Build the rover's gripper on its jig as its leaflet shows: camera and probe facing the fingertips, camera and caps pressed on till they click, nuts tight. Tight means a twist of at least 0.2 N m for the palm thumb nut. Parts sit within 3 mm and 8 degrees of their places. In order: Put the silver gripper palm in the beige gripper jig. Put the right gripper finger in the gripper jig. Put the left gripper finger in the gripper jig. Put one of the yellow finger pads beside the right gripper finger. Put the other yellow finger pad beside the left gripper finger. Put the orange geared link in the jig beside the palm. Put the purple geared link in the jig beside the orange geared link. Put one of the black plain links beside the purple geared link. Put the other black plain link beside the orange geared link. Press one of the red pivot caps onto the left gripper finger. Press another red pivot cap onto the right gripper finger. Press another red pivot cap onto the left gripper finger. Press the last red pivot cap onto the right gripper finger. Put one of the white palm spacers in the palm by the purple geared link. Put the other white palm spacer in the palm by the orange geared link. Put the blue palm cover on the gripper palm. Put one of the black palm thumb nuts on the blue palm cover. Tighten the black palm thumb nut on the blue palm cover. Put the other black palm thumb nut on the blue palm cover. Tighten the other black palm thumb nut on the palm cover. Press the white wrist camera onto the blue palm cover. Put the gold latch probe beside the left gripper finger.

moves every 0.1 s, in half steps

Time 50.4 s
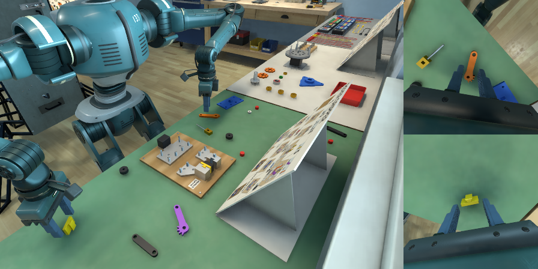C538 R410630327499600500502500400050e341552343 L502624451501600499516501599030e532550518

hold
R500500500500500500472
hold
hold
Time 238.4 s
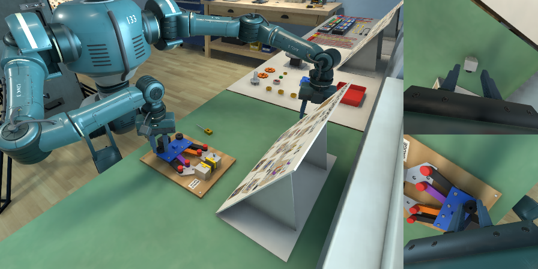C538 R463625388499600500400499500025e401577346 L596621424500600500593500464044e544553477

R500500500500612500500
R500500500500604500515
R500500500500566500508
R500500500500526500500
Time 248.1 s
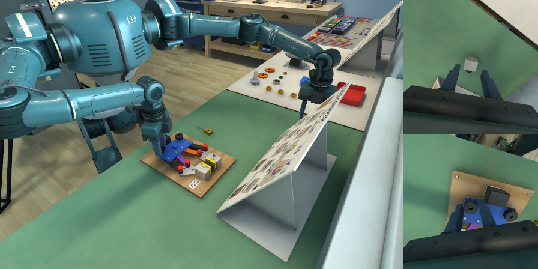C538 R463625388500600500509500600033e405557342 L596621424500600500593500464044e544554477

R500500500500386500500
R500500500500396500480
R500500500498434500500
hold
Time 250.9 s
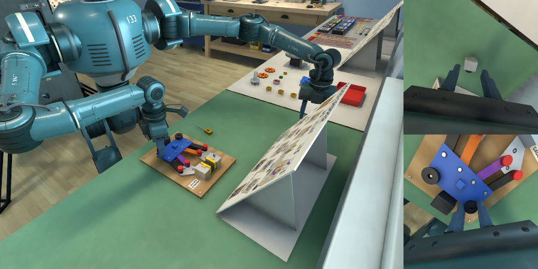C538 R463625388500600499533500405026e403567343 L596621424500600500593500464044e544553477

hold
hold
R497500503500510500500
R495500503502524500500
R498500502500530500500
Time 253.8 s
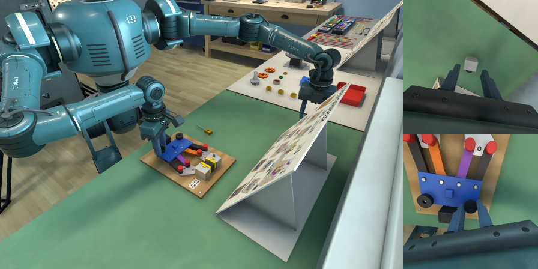C538 R463625388499600500469500405025e402570343 L596621424500600500593500464044e544553477

R500496498500508500500
hold
hold
R500496498500504500514
R500496498500506500508
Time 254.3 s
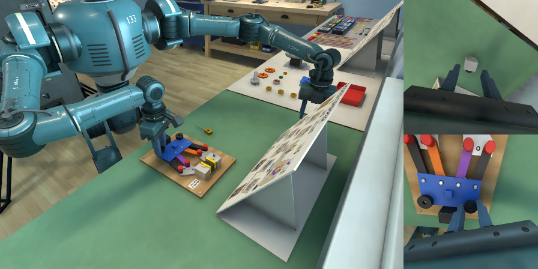C538 R463625388499600500468500405026e402570343 L596621424500600500593500464044e544553477

hold
hold
hold
hold
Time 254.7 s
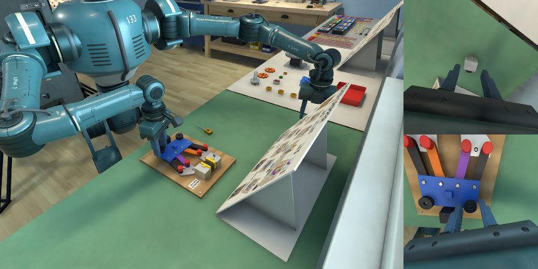C538 R463625388499600500466500406033e402570343 L596621424500600500593500464044e544553477

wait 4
R500502500
hold
hold
hold
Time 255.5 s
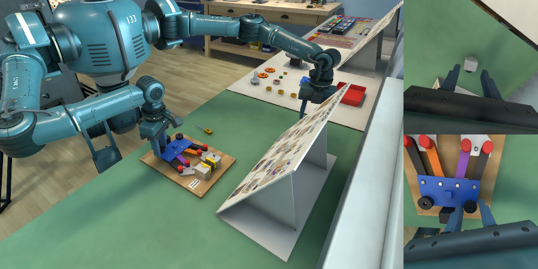C538 R463625388499600500466500406033e402570343 L596621424500600500593500464044e544553477

R500488500 L502506502500502500500
R498474500 L501514504
R489460494 L499528504
R472454486 L500536502
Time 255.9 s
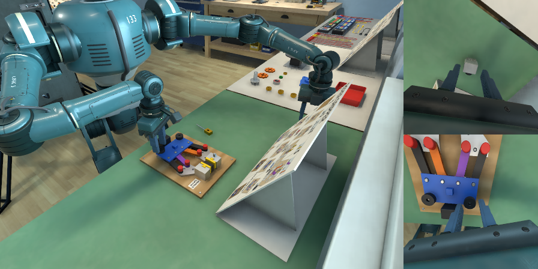C538 R462620388499600500466500406033e402568343 L596624424500600500593500463044e543555477

R445468470 L500530500
R419488456 L498518500
R400498444 L498508500
R394500441500500500500 L500504500500500500472
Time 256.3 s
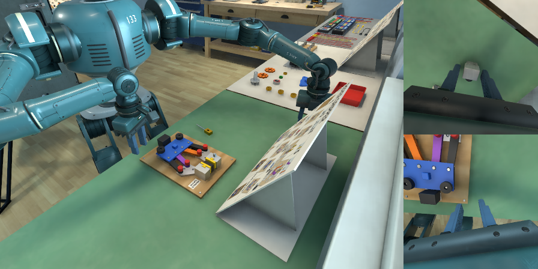C538 R446616379500600500465500406033e383565338 L596629425500600500593500463044e543557476

R405500447
R421500457 L500500500
R451500473
R474500486
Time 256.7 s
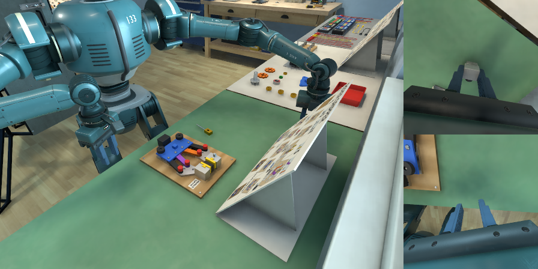C538 R429616370500600500465500406033e361562338 L596629424500600500593500463029e543557476

hold
hold
hold
L500490500
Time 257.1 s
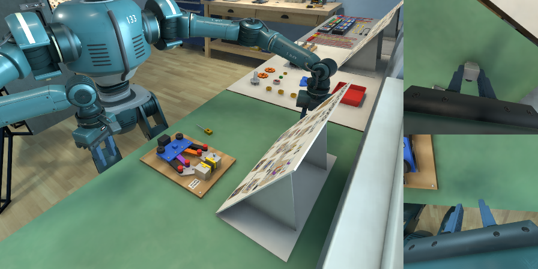C538 R428616369500600500465500406033e360562338 L596629424500600500593500463029e543557476

L500474500500502500500
L494448499500508500500
L482428496500518500500
L465416491500540500500
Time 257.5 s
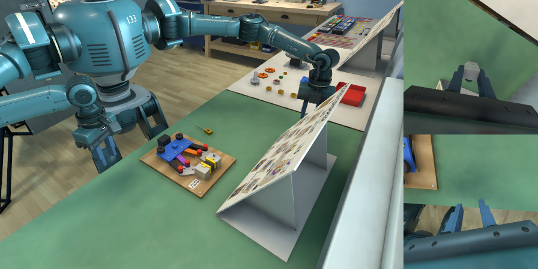C538 R428616369499600500465500406033e360562338 L594619424501600500590499457029e544552480

L446414486500564500500
L428418481500584502500
L419428478502598502500
L413452477502604500500
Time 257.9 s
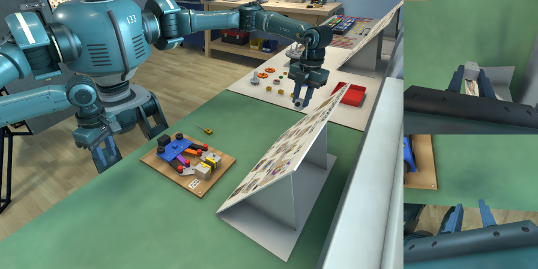C538 R428616369500600500465500406033e360562338 L580601420501600500552499414029e544546487

L413476477500604500500
L413492477500604502500e497490512
Re500492498 L411498477500604502500
L411500477502602502500
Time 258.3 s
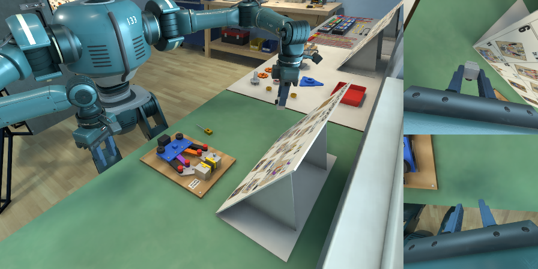C538 R428616369499600500465500406033e360562338 L561598416501600499477500403029e543544490

L413500477500602502500
L413502477500604500500
L413500477500604500500
L413500477500604500500
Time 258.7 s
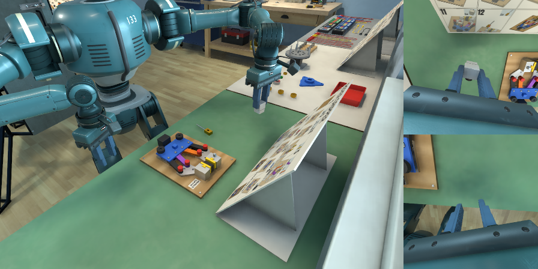C538 R428616369500600500465500406033e360561338 L542598411501600499416501446029e544544487

L415500478500602502500
L413500477502602502500
L413500477502604500500
L413500477500604500500e497494454
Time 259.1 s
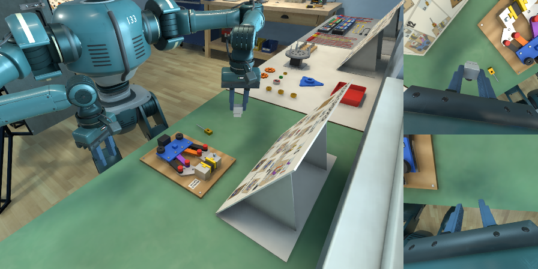C538 R428616369500600500465500406033e360561338 L524598406501600500402501520029e544544479

L415500478500602502500e496494452
L415500478500602502500e493492447
L413500475500604500500
L413498475500604500500
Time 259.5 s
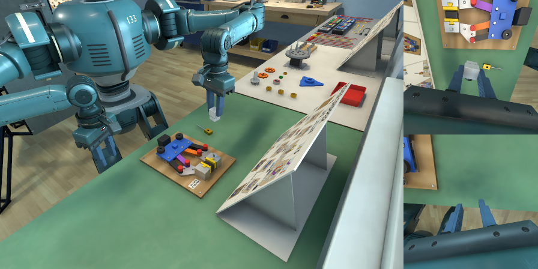C538 R428616369499600500465500406033e360561338 L505598401501600499444501583029e542543467

L415500478500602500500
L415506478500602502500
L415514478500602502500
L419532478500596500500e473514433
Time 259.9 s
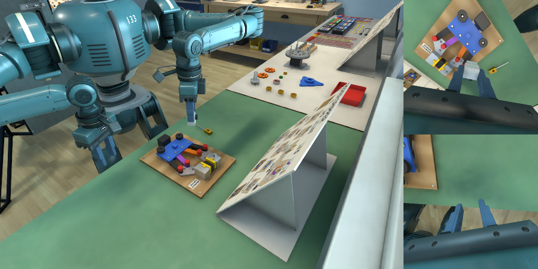C538 R428616369499600500465500406033e360561338 L486599397500600499516501599029e537544453

L427552480500586500500e471522436
L446566484500564500500e476530452
L467566491500542502500
L484546497498522502500
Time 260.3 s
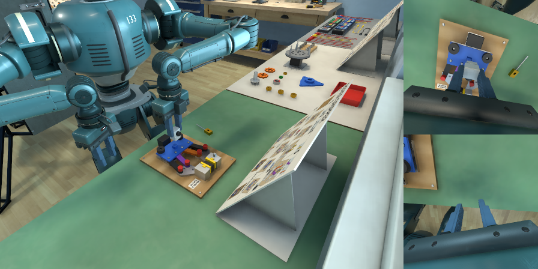C538 R428616369499600500465500406033e360561338 L474612393500600500561500579029e532550442

L494526499
hold
hold
hold
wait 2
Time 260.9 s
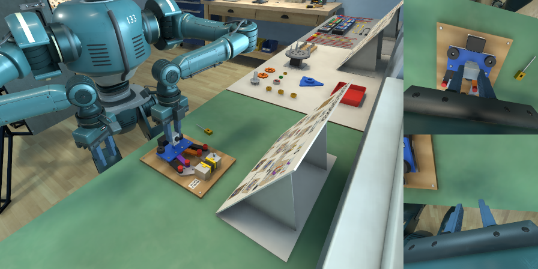C538 R428616369500600500465500406033e360561338 L473615393500600499564501577029e532552442

L502502500
L502506498
L503510497
L500510498502500498500
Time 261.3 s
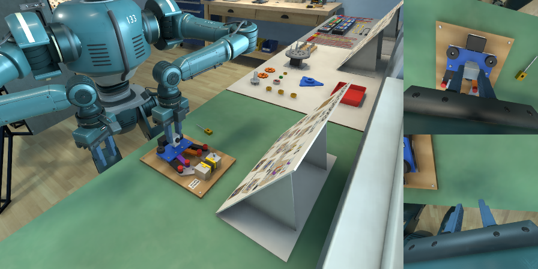C538 R428616369500600500465500406033e360561338 L474617393500600499564501577029e532553442

L500510500
L500510500500500500500
L502512500
L502512500
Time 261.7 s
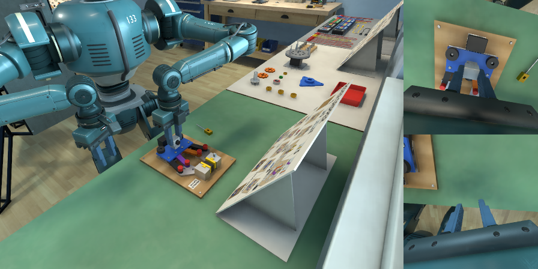C538 R428616369500600500465500406033e360561338 L474619393500600499564501577029e531554441

L500512500
L500512502
L500510502
L502514500
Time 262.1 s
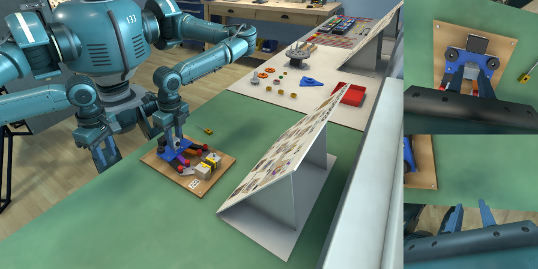C538 R428616369500600500465500406033e360561338 L474620393500600499564501577029e531555441

L502516500
hold
hold
L500508502500500500514
L500502502500500500507
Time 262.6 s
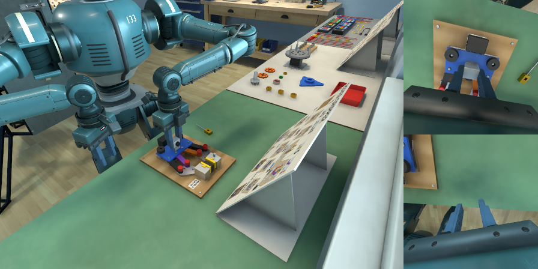C538 R428616369500600500465500406033e360561338 L474621393500600499564500577033e531555441

L500496500
L500492500
L500486500
L502478500
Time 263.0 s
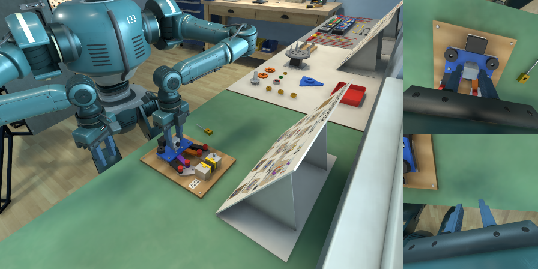C538 R428616369500600500465500406033e360561338 L474619393500600499564501577036e531554441

L507468506500502500500
L517466516500504500496
L535478536500506500500
L553492556500508500500
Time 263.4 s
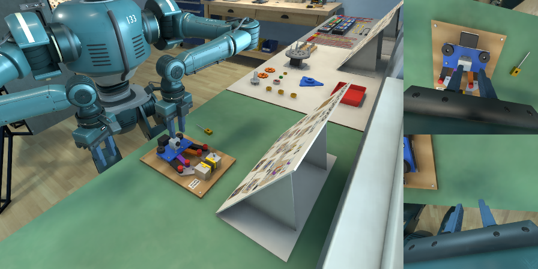C538 R428616369500600500465500406033e360561338 L478613397500600499566501575032e535551447

L570498574500510500500
L579502582500512500500
L577510582502514500500
L570522576502512498500e517498610
